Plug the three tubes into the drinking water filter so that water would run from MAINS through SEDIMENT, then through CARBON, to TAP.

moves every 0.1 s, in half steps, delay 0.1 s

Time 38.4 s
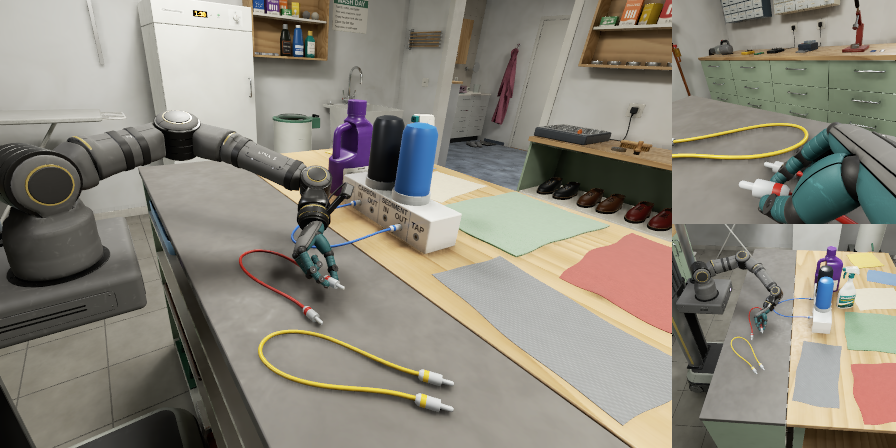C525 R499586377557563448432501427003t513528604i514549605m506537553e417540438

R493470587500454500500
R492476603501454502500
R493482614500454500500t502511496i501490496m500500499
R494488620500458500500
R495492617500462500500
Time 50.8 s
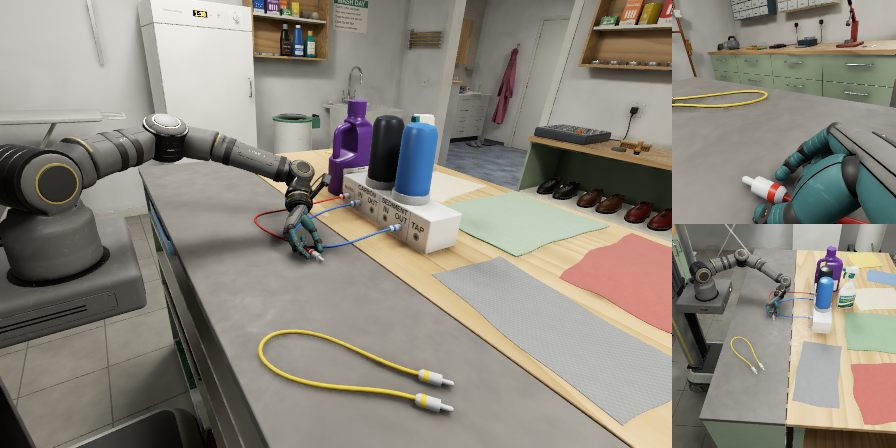C525 R490594413558564450435501424015t513520605i513559605m505536562e406544445

hold
Rt499504500i500497500
Rt499506500i500495500
Rt499507500
Rt499507500i500494500
Rt499507499i500494499
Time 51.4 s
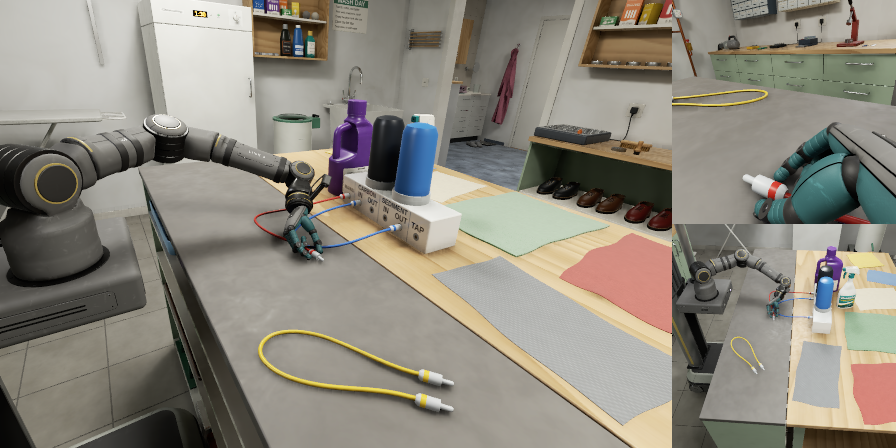C525 R491594414559564450435501424010t514524605i513556606m505536562e406544445

Rt499507499i500493499
Rt499505499
Rt499510497i501490497m500500499
R502500499t501518493i503481493m500500497
R502490499t502525488i505474488
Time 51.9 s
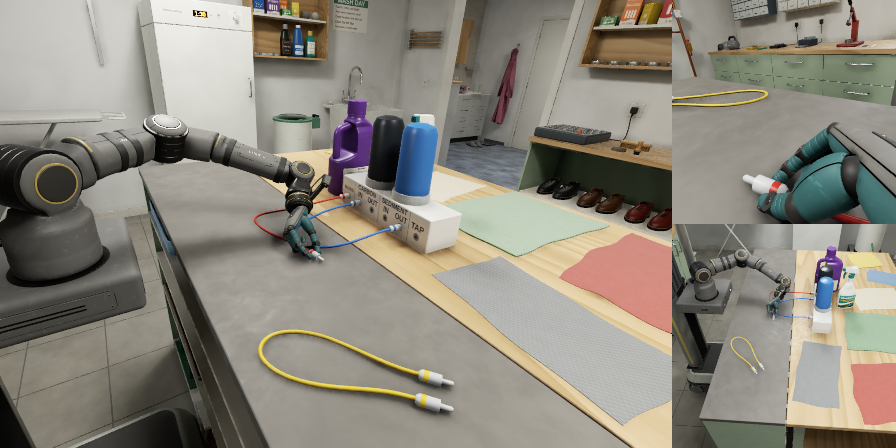C525 R491594413559564450435501424003t514529605i513553606m505536562e406544445

R500476500m500500497
R499464498t500517493i503481492m500500497
R499464498t499509497i502487496
R499474498m500500497
hold
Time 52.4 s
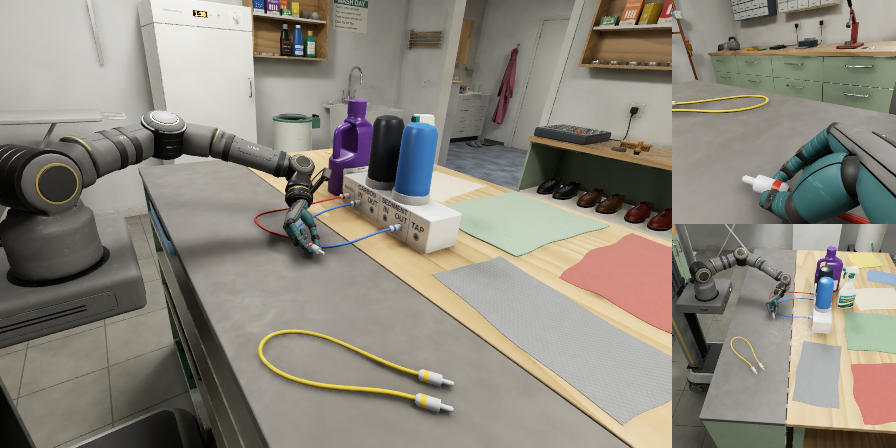C525 R490590413558564450435501424001t514531604i513552605m505536558e405542445

Rm500500497
hold
R502500499
R502500499500498500500t500511496m500501498
R505494502500490500500
R507486505500482500500
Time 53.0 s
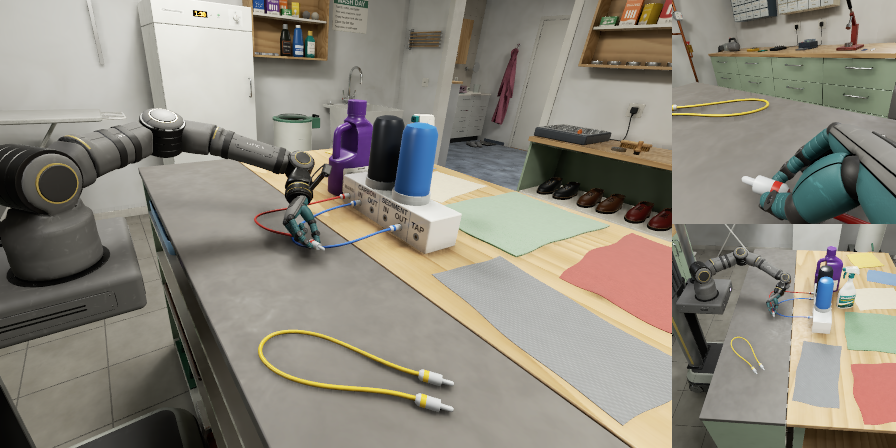C525 R490588414559564450435501424002t514530604i513552606m506537554e405541445

R511476508500470500500
R513470512500462500500
R516468514500456500500
R521470519500452500500e452464507
R527476522500452500500e463468503
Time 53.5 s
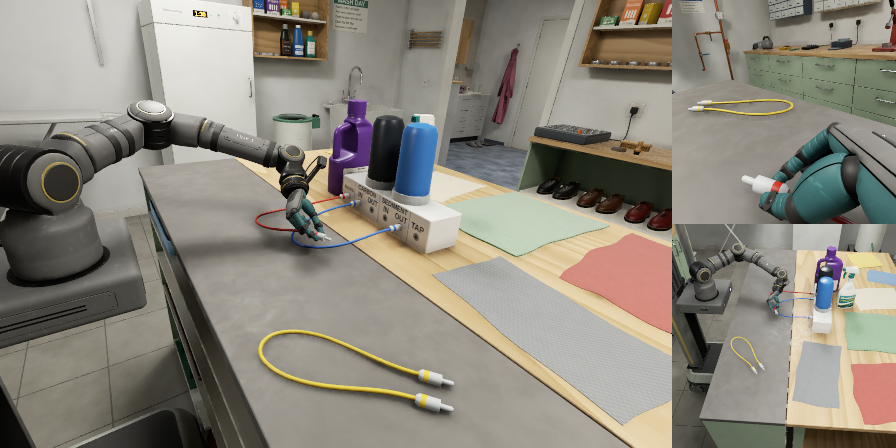C525 R493583416568564464453501412002t514530604i513552606m506538553e398536447

R532482527500452500500e469470500
R534488532499452498500e478480500
R536492535499452498500t501514495i503485494
R540498538500452500500t501516494i503483493
R543500541500450500500t501519493i503481492
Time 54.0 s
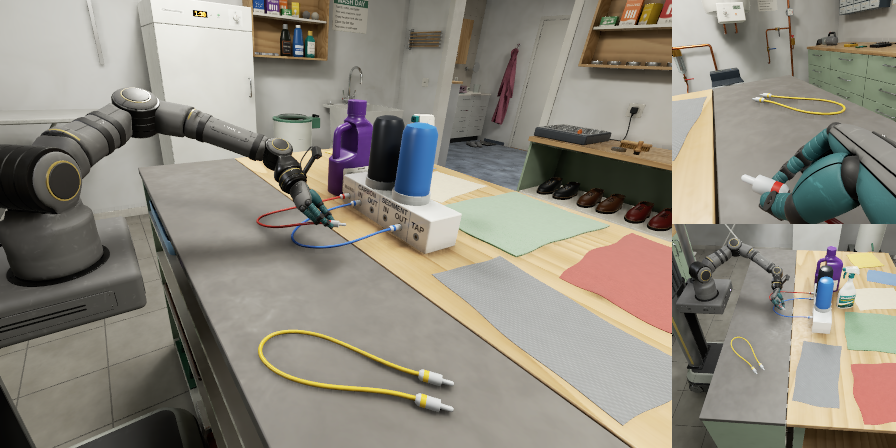C525 R500580423576564490487500401002t514530604i513551605m506538553e392531448

R546504542500450500500t502521492i504479491
R547506543502450499500t502523490i505477489
R548508545502452499500t502524489i505476488
R550510544502454499500
R548512541500458500500
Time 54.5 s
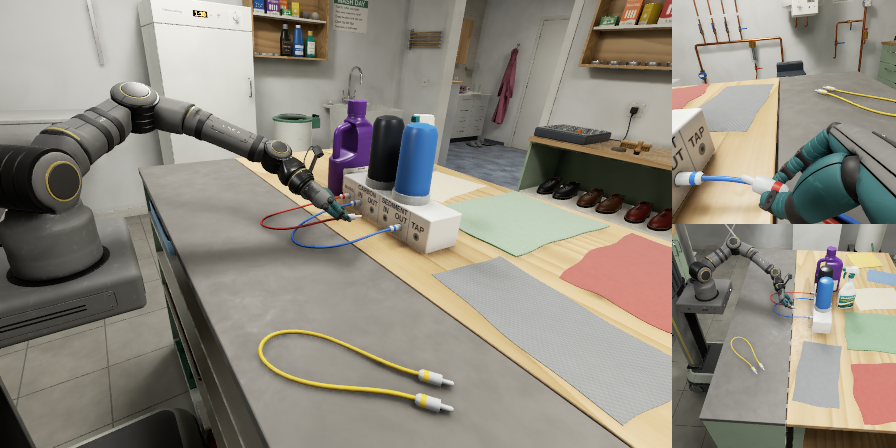C525 R510581434575564518523501403001t514530604i513551605m506537553e393528446

R548516536500462500500
R545520531500468500500
R544526525502474499500
R542528521502480499500
R539528518502484499500
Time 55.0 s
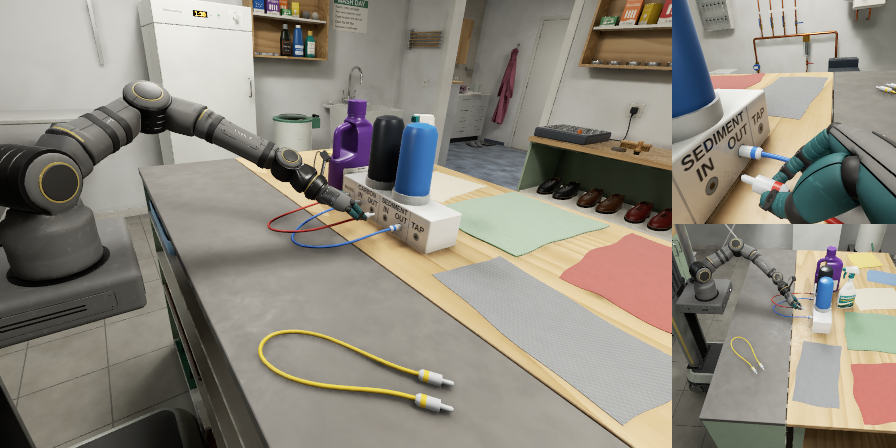C525 R520585442567564537548500412001t514530604i513550605m506537553e401528444

R528518510500488500500
R514510506
R504502500t501518493i503482493
Rt500511496i502489496
hold
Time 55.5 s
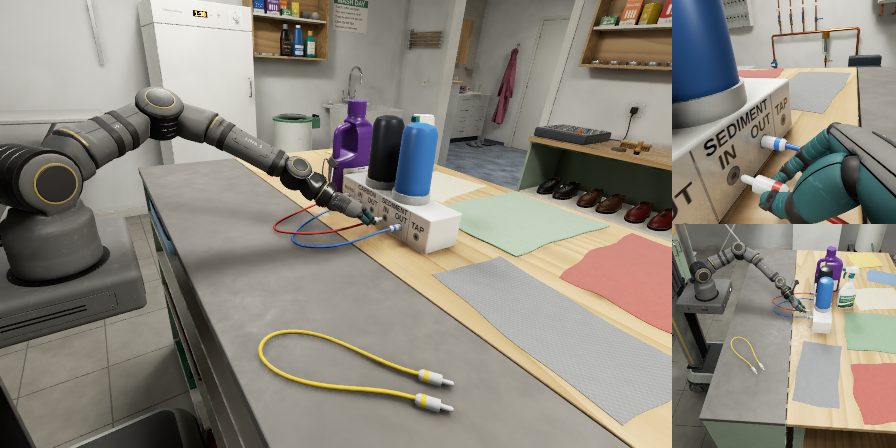C525 R525588445564564543555500417001t514530604i513551605m506537553e407530442

hold
hold
hold
hold
hold
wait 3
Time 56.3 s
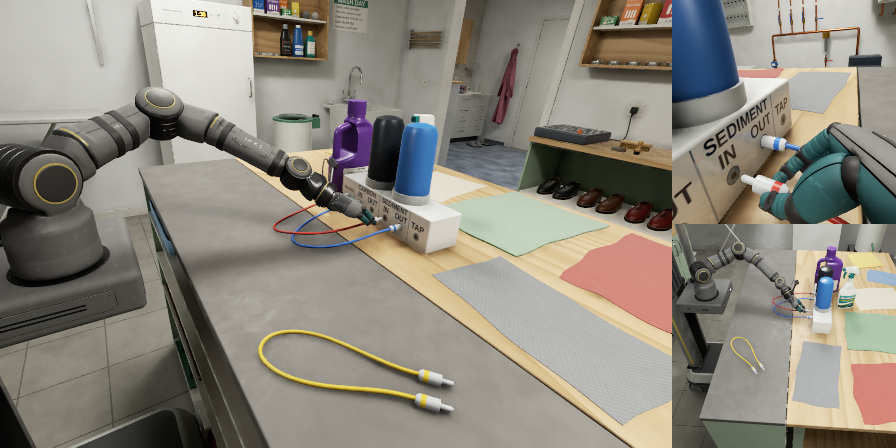C525 R525588445564564543555500417002t514530604i513551605m506537553e407530442

hold
hold
hold
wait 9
R505500502
R509502504
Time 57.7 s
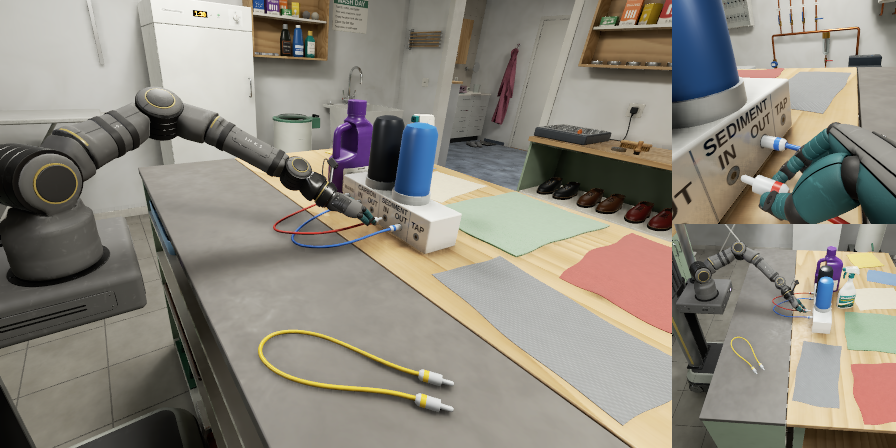C525 R525588445564564543555500417002t514530604i513551605m506537553e407530442

R512502505
R511500503
R509498504
R509500504
R509498504
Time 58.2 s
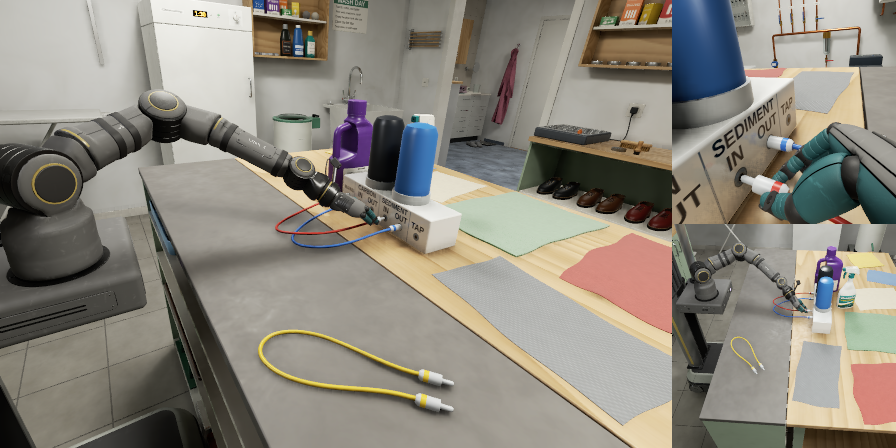C525 R527589447564564543555500417002t514530604i513551605m506537553e408531441

R508498503
R507496501
R507496501
R505496502t502511497
R506498504t502512496i502487495
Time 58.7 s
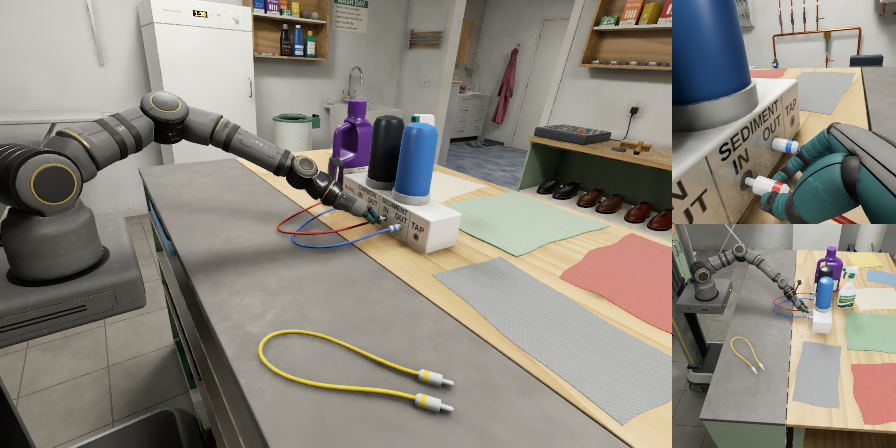C525 R528588447564564543555500417002t513530604i513551605m506537553e409532441

Rt503515495i503485495
Rt503518493i503483493
R503498501502498499500t503521492i503481492
Rt503523490i503478490
Rt503525489i504476489
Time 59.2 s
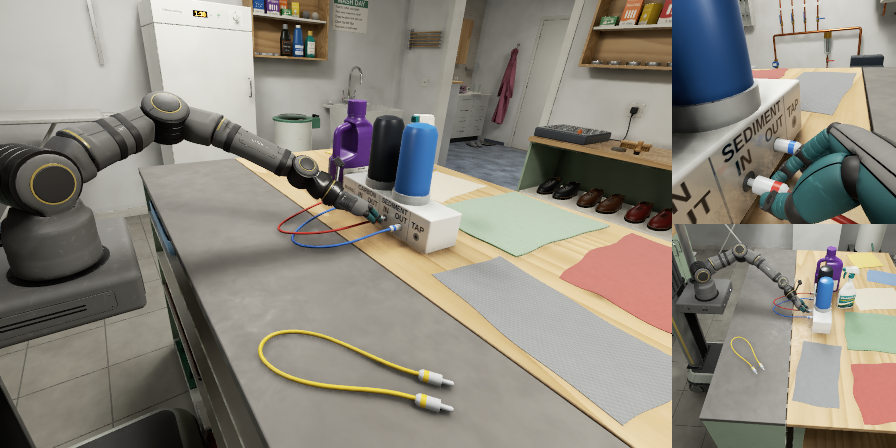C525 R529588447564564543555500417001t514530604i515551605m506537553e410532441

Rt503524489i502476488
R501500502
R503502501t503518493i503483493
R504502503t502511496i502489496
R507502505
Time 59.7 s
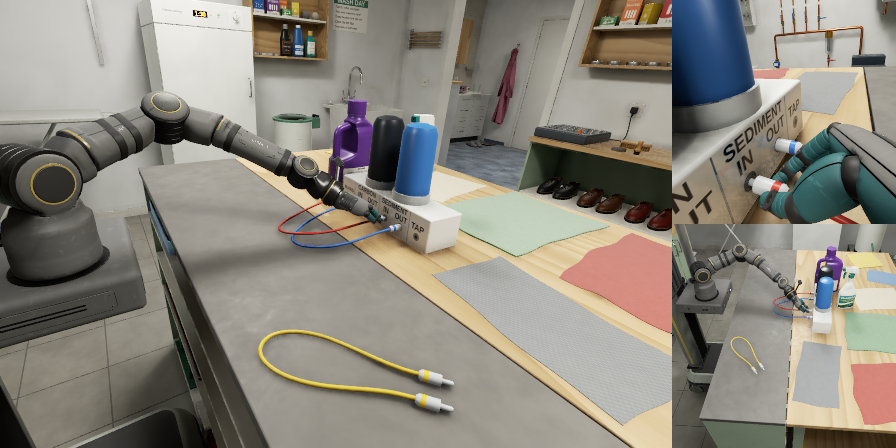C525 R529588448564563543556501417001t514530604i513550605m506537553e410532441

R510500506t501514495i502487495
R513500507t502517494i503484494
R514500509t502519493i503482493
R514500509t504521491i504479491
R514500509t504523490i504477490
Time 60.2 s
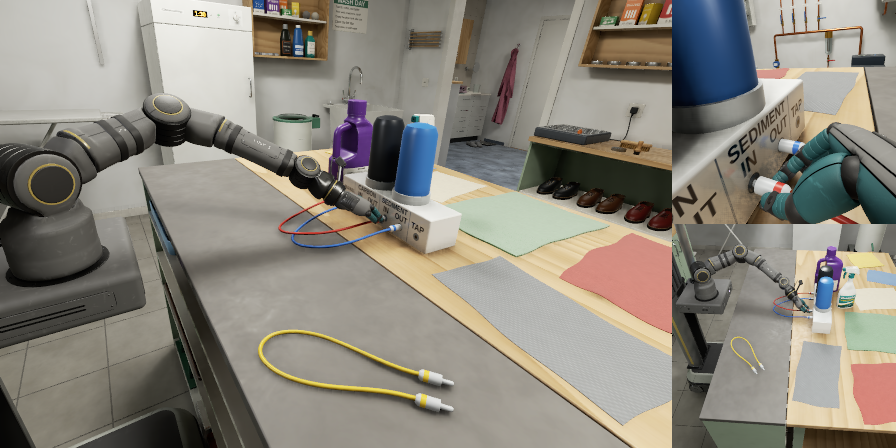C525 R530588448564564543555501417001t513530604i513551605m506537553e411533440

R514502509t505524489i505476489
R512502510
R509502509
hold
hold
R504502503
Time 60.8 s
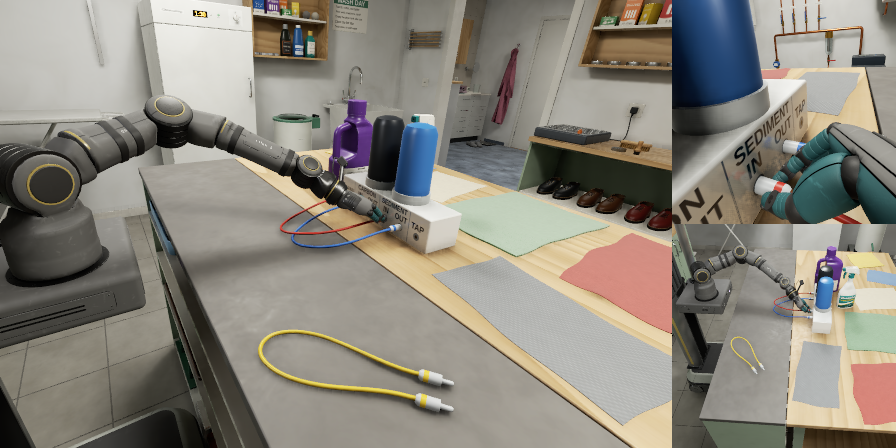C525 R531588449564564543555501417001t513530604i513551605m506537553e412534440

R500502500
R499502498
R496502497
hold
Rt503521491i504479491
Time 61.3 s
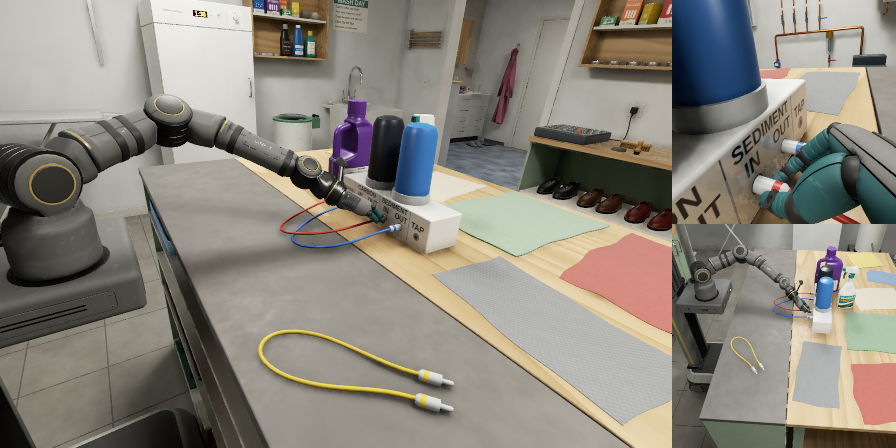C525 R530588449564563543556501417001t514530604i513550605m506537553e412533440

R499500498t502518493i503482493
Rt503520491i504479491
Rt503523490i505477489
Rt502518493i503481493
R502500499t500506498i501494498
R503498501t500499500i500501500
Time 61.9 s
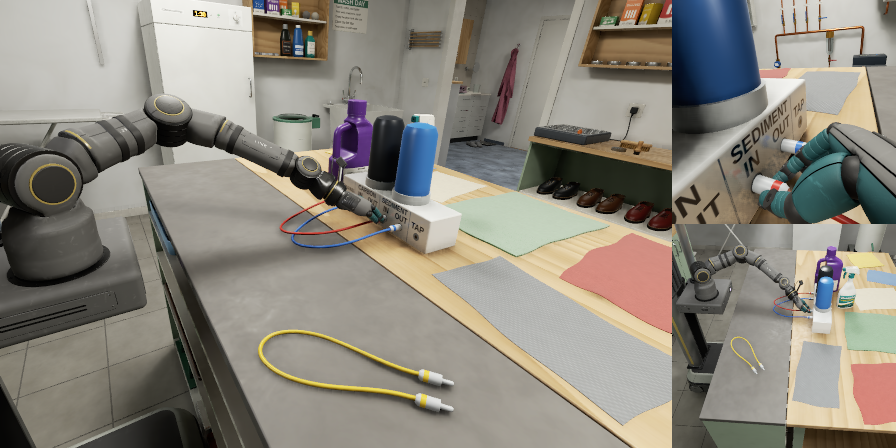C525 R530588449564563543556501417001t515530604i513551605m506537553e411533440

Rt500499500i500501500
R503500501t500498500i500502500
Rt500498500i500502500
R499498498t500493500i500506500m500500501
R488482490t499492500i500507500m500500502
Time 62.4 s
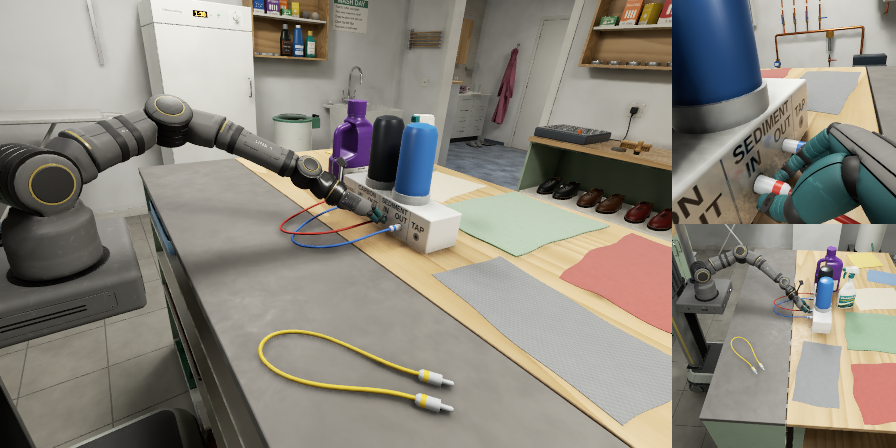C525 R531588449564563544556501417006t515527604i513554605m506537553e412533440

R474466480500502500500i500504500m500499507
R462454465500504500500t499497500m500499507
R459454451501508502500t499499500m500499506
R464462426501516502500m500500504e468450494
R470472403501526502500e477464494
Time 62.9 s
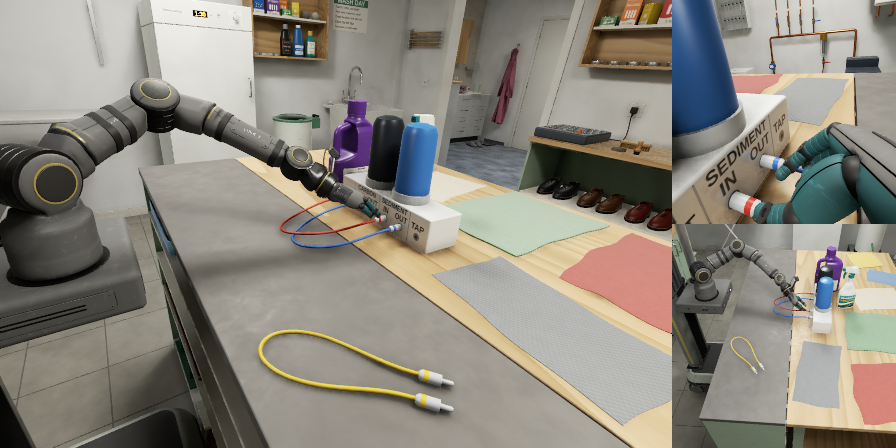C525 R524581443565563542553501415015t513520604i513559605m506536560e406526441

R474478383498534501500e483478497
R475482376498536501500
R474488374498538501500
R473492372500538500500
R473498372500538500500
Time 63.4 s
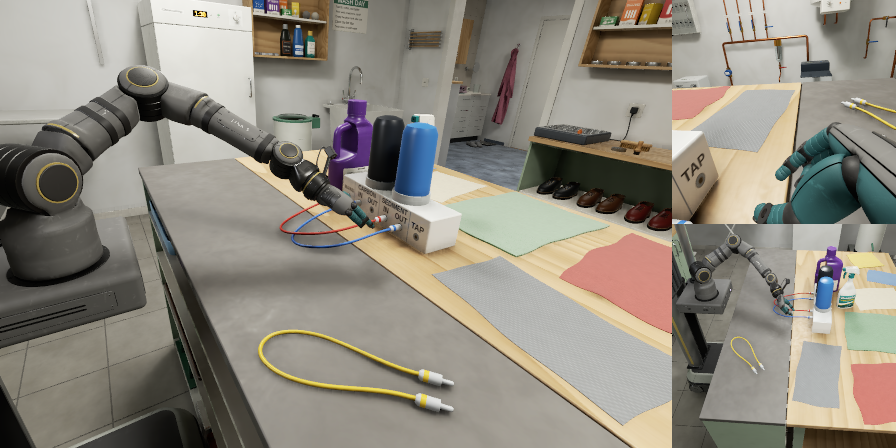C525 R518577417573564525531501405015t513520604i513559605m506536562e402520440

R473504372500538500500
R475510371500538500500
R477516372498538501500
R475522373498538501500
R476526375498538501500e542518485
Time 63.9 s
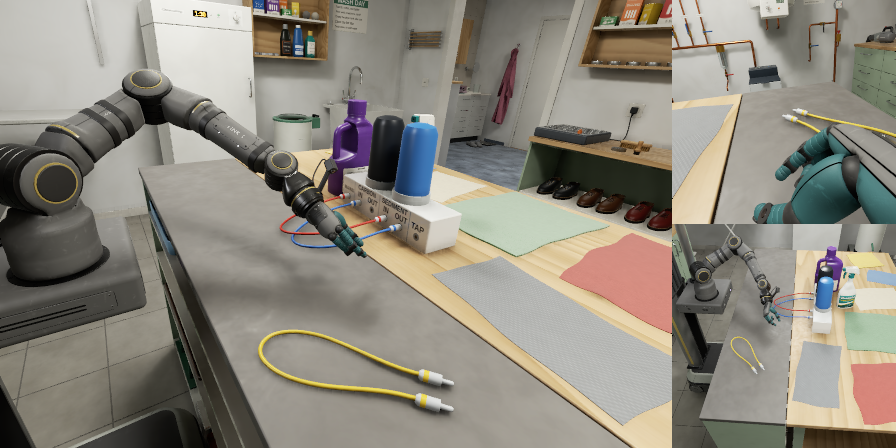C525 R513579389577564504504501400015t513520604i513559605m506536562e405522439

R476528379500536500500e545518482
R478528388500534500500
R481524406501528502500
R484518429501522502500
R492510457
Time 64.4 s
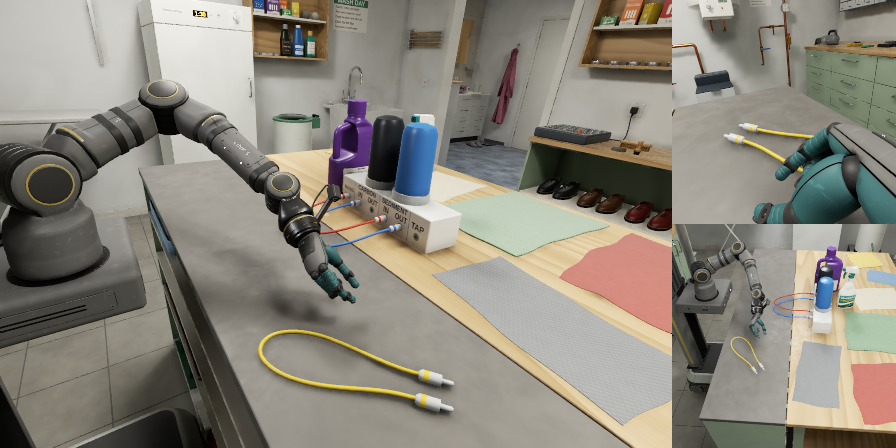C525 R508584364575564485479501402015t513520604i513559605m506536562e414526436

R496504479500506500500
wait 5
R501500502
hold
hold
hold
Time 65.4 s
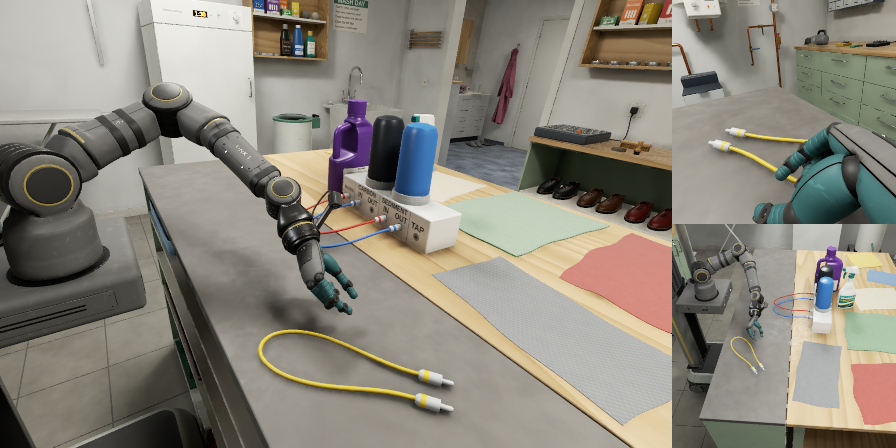C525 R507585361574564482475501403015t513520604i513559605m506536562e416527434

R502500499 B500499500
B500491500
B499476500
B498460500
B498450500
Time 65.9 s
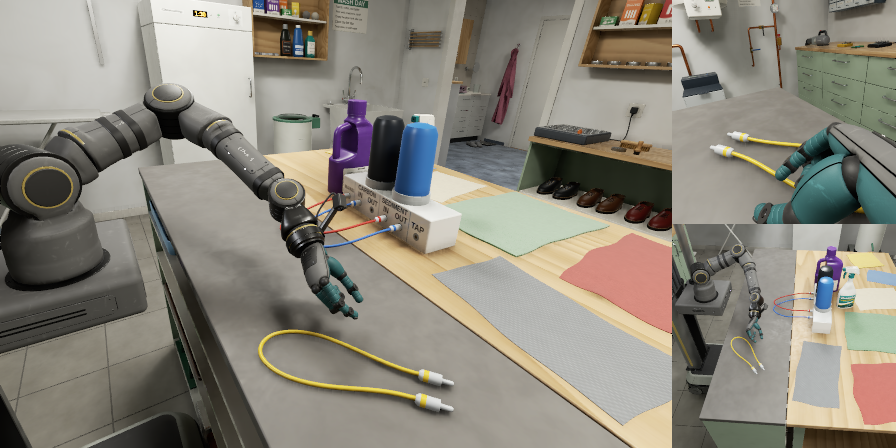C525 R510585356575564482475501403015t513520604i513559605m506536562e419527431

B498450500
B498458500
B499472500
hold
hold
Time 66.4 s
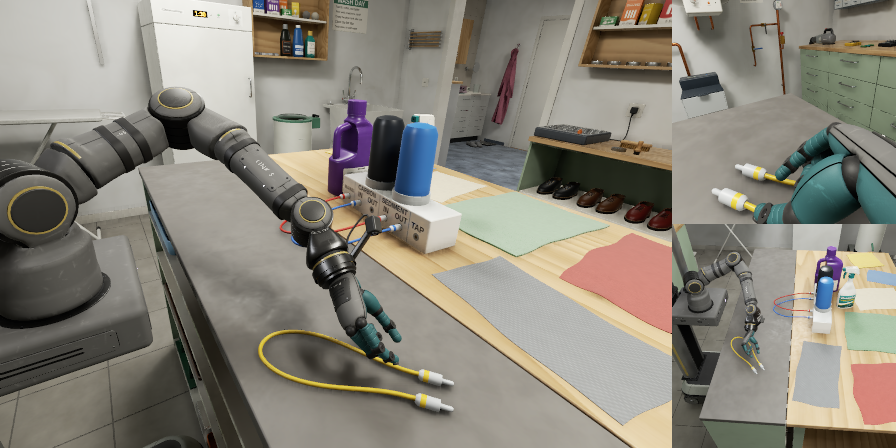C525 R521585336574564482475501403015t513520604i513559605m506536562e430527411

hold
hold
hold
hold
R517510494
